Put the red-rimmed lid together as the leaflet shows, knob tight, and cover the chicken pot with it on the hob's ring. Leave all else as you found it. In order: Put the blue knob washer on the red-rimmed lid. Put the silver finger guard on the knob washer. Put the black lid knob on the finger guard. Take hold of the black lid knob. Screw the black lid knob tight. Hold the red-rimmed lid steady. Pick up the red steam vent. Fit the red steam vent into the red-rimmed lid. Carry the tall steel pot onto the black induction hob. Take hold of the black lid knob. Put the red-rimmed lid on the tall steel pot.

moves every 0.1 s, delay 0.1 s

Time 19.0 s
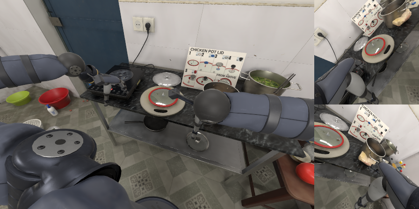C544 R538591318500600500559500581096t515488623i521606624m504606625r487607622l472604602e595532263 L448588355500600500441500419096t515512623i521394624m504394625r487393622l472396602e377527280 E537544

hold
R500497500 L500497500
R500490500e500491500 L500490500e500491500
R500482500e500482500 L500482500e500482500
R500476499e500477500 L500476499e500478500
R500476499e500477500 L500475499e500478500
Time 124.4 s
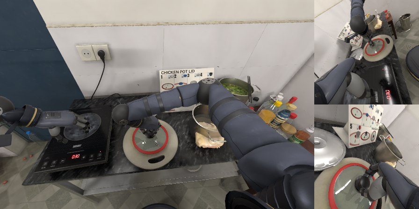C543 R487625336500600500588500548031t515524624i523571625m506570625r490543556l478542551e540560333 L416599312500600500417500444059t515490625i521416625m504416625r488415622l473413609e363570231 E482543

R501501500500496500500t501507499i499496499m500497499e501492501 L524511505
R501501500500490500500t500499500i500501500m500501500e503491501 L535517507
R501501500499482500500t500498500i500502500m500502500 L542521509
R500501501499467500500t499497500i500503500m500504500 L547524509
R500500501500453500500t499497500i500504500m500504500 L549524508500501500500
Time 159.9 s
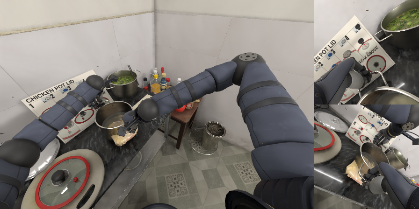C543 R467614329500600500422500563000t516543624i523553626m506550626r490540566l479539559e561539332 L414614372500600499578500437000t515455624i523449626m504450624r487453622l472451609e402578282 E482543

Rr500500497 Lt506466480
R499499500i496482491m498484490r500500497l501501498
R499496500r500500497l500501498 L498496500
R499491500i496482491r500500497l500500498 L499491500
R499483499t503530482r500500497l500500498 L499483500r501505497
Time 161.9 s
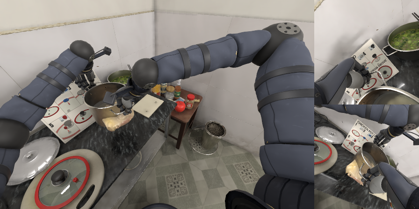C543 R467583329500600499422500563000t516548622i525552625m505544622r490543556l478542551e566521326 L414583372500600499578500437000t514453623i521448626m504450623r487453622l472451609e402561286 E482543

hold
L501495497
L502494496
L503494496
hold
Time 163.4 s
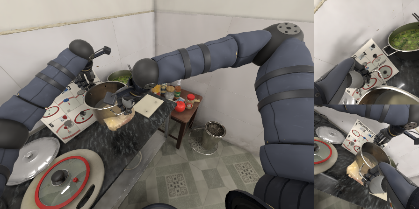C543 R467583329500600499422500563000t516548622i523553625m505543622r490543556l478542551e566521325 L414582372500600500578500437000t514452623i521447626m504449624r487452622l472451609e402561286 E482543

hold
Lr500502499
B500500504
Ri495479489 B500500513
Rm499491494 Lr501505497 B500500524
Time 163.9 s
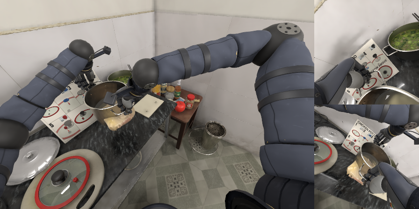C543 R467583329500600499422500563000t516548622i523553625m505543622r490543556l478542551e566521325 L414582372500600500578500437000t514451623i521447626m504449624r487452622l472451609e402561286 E482543

L499497496 B500500533
L499496496 B500500541
R499496499 B500500549
Rm499491495 B500500557
L500497497 B500500564
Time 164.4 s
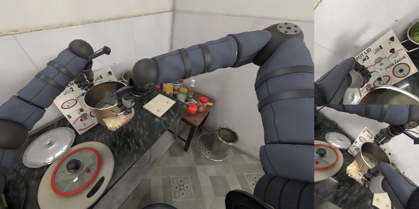C543 R467583329500600499422500563000t516548622i524552625m506543622r490543556l478542551e563521327 L414582371500600500578500437000t514451622i522447626m504449624r487453622l472451609e400561283 E482543

B500500570
Rm499491494 Lr501501500 B500500574
R500496499i494479489 Lr501502499 B500500578
L501496497r501504498 B500500580
Rm499492495 Lr501505497 B500500582
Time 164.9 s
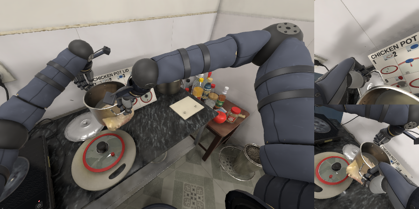C543 R467583329500600499422500563000t516549622i524552625m505543622r490543556l478542551e562521327 L414582371500600500578500437000t514451622i522447626m504449624r488453622l472451609e399561282 E482543

R499495497 Lr500503499 B500500583
Lr500501500 B500500582
B500500580
Lr501505497 B500500577
Ri494478488m499492495 B500500573
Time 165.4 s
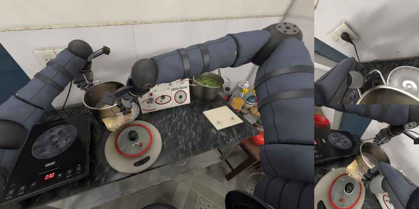C543 R467583329500600499422500563000t516549622i524552625m506543622r490543556l478542551e565521325 L414582371500600500578499437000t514451622i522447626m504449624r487452622l472451609e401561286 E482543

L502496497r501502499 B500500567
B500500561
B500500554
R502496499 L504497498r501504498 B500500546
L503497498 B500500537
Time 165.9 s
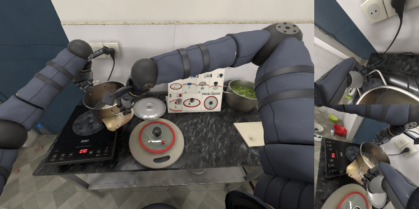C543 R467583329500600499422500563000t516549622i524552625m505543622r490543556l478542551e564521327 L414582371500600500578499437000t514451622i522447626m504449624r488453622l472451609e400561284 E482543

Lr500502499 B500500529
Li497525487 B500500520
R503496500 L505496499 B500500510
Ri494478488m499493496 L504496499i497524488r501504498
hold
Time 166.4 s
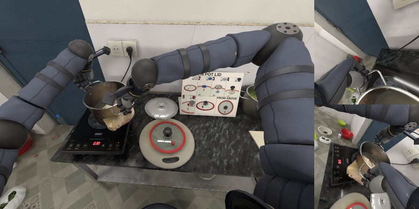C543 R467583329500600500422500563000t516549622i524552625m505542622r490543556l478542551e566521326 L414582371500600500578499437000t514450622i522448626m504449624r487453622l472451609e402561286 E482543

R501495499m499493496 Lr500502499
L502496498i497525487r500499500
Rm499494496 Lr500501499
Li497524488r501505498
hold
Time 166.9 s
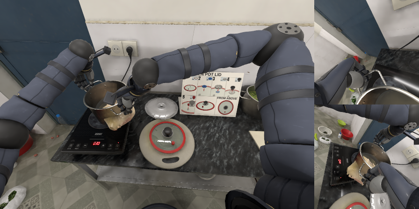C543 R467583329500600500422500563000t516549622i524552625m506542622r490543556l478542551e566521325 L414582372500600500578500437000t513450622i522448626m504449624r487452622l472451609e402561286 E482543

Lr501502499
Li497525487
R501496499m499494497 L501496499
Lr501504498
Ri494477487 L500496497i497524488
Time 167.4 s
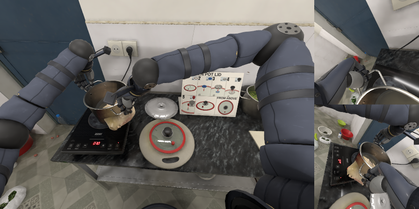C543 R467583329500600500422500563000t516549621i524552625m506542622r490543556l478542551e566521325 L414582372500600500578499437000t513450622i522448626m504449624r488452622l472451609e402561286 E482543

Rm499495497 Lr500502499
Lr500503499
hold
Rm499495498 Li497523488r502506496
hold
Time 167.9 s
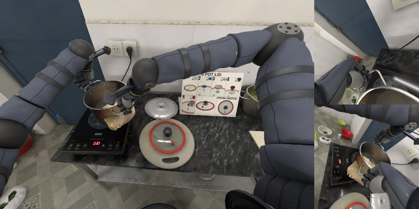C543 R467583329500600499422500563000t517549621i524552625m506543622r490543556l478542551e566521325 L414582371500600499578500437000t513450622i522448626m504449624r487454622l472451609e402561286 E482543

R499496499500499500500 L498496498500499500500i497524488r501503498
R495497505500498500500i494476487m499495498 L492497500500498500500r500499500
R490499511500496500500m499496498 L484499504500496500500
R482501516500495500500m499496497 L475502507500495501500r501505498
R477503518500496500500m499495497 L471503509501496501500r501505497
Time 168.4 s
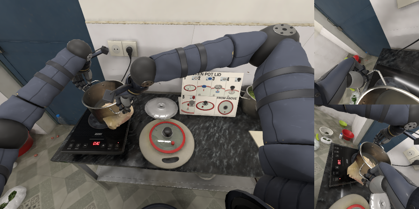C543 R464583332500600499419501559000t516549621i523553625m506542622r490543556l478542551e562523327 L409583373501600499580499441000t513450622i522448626m504449624r488453621l472451609e402560286 E482543

R475505519501496501500m499496498 L469505510501496500500
R478508519501496501500m499496498 L471508509501496500500m501508496r500501500
R483513516501495501500e483510505 L477512506500495501500i497525487r500499500
R488515511501495501500m499496498e487510504 L484515503500495501500r500503499
R493514506m499497499e492510503 L490515500i497523488r501506497
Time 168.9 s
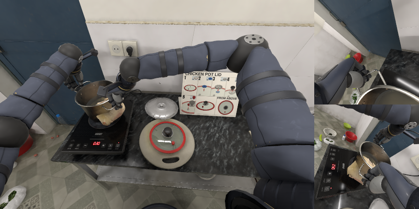C543 R453589342500600499415501553000t518549621i523553626m506543622r490543556l478542551e554528330 L395589378501600499585499447000t513450622i522448626m503449624r488452622l472451609e403560286 E482543

R497512503501498501500m499496498e496511503 L494513498501498501500r501504498
R500508501m500494497e498507502 L498509498i497524487
R502506500e499503501 L501506499r500501500
R502503499e499501500 L502503498i497523488r500503498
R500502497500500500500e498501500 L501502497i497522489r501505497
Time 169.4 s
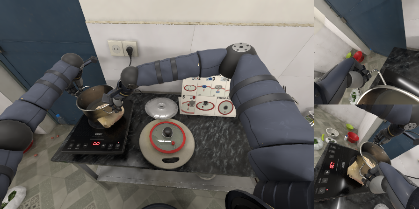C543 R451597345500600500413500550000t516550621i523553625m505542621r490543556l478542551e551533331 L392597378500600500587500450000t513450622i522449625m503449624r488453621l472451609e403564286 E482543

R499501496 L500502497r501505498
R501501498 L501501498i497524488r501502500
Ri495475486
R501498499m500495498 Li497524488r501504498
L501497498
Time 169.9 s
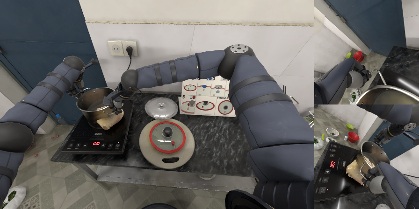C543 R450600344500600499413500550000t516550621i523553625m505542621r490543556l478542551e551534331 L392599378500600500587500450000t513449622i522448626m503449624r488455621l472451609e403565286 E482543

Rm500496498
R501500499t503520489i496482491m500497498 L501499499500500500500t505479488i498517492m501505497r501502499
Rt501506498i499495498m500499500 Lt501494497i499505498m500502499r500501500
R502499498t500499500i500501500m500501500 L501498499t500501500i501499500m500499500r500499500l500499500
R503497497t500497500i500502500m500502500 L500496499t501502500i502499500m500498500r500498500l500498500
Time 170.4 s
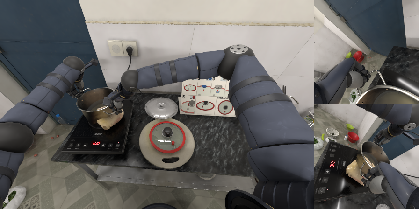C543 R450600345500600500413500550000t516549621i524554626m505542622r490543556l478542551e551534332 L392599378500600500587500450000t513450622i521446626m503448624r488454621l472451609e403565286 E482543

R503495497t500496500i499502499m500504500 L499494500t500503500i500498500m500497500r500496500l500496500
R502492498t499494501i499502499m500506501 L499491499t500505500i500496499m500496500r500494501l499495500
R501488498t499481503i501511500m500520502r500499502l500499501 L499487499t501517502i500486501m500488501r500480500l500483500
R501481498t498479504i501511500m500526502r500498506l501498505 L500482499t502523501i500487499m501487501r500478499l500484500
R501476499t499482503i500510500m501524500r500498504l500498504 L501478499t502523501i499490500r501483498
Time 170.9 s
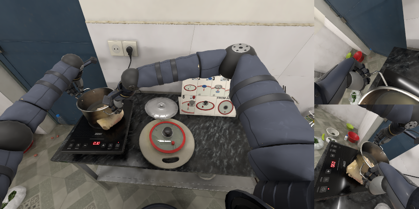C543 R451598344500600499413500550000t517544622i524560625m505553624r490543556l478542551e552533331 L391596378500600500587500450003t513459623i522441626m503442624r488444623l471444609e403563286 E482543

R501477500t499490501r500498506l501498506 L501478500t501510500r500494499l501492500
R500482500i499501500m501501501r500499505 L501481500t500501500m500498500r500501500l501496500
R500490500m501494501r500499505l501499504e500492498 L500489500
R500497500r500500502
Rm500496500r500500501l500500501
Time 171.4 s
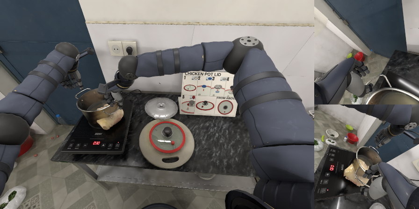C543 R451588344500600500413500550030t515525624i524569625m506571625r490540565l479539559e552528330 L391587379500600500587500450030t515476624i521431626m504431625r488430621l472429609e403558288 E482543

L500500500
R500500500
hold
L500500501
L499500502
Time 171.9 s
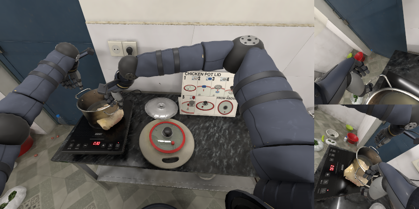C543 R451588344500600500413500550029t515525624i524569625m506569625r490540566l479539559e552528330 L391587379500600500587500450030t515476624i521431626m504431625r488431621l473429609e404558288 E482543

L499500501
hold
hold
R510493498500498500500t500492500i500508500m500508500 L497493489500504500500
R522488497500495500500t500483500i500516500m500516500 L494488478500509500500
